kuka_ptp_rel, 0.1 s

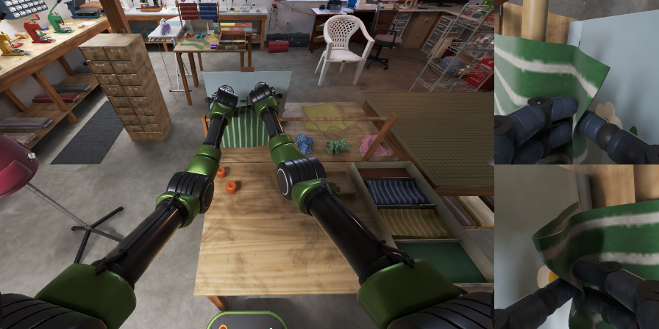R joints -14 63 41 -30 -35 -150, 939 -67 374, 55 -3 -84, -84 5 -55, 0, tips 0 -8 143, 12 6 145, -12 7 145. L joints -13 56 54 -26 -40 -155, 918 89 370, 54 4 -84, 84 6 55, 0, tips 0 9 143, 12 -8 145, -12 -8 145. Torso joints 677. Base. Head 0 48. Camera 116 0 881, 67 0 -75, 0 -100 0

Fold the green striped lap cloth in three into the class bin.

R: PTP_REL {A1 0.00, A2 0.17, A3 0.33, A4 0.36, A5 -0.44, A6 -0.43}
R: SET_thumb({thumb_x 0.0, thumb_y -3.4, thumb_z 1.1})
R: SET_index({index_x 0.0, index_y 4.9, index_z 1.9})
R: SET_middle({middle_x 0.0, middle_y 4.0, middle_z 0.9})
L: PTP_REL {A1 0.09, A2 1.46, A3 -2.07, A4 -0.19, A5 0.59, A6 0.29}
L: GRIP(0.7)
L: SET_thumb({thumb_x 0.0, thumb_y 3.7, thumb_z 0.7})
L: SET_index({index_x 0.0, index_y -3.8, index_z 0.7})
L: SET_middle({middle_x 0.0, middle_y -3.4, middle_z 0.9})
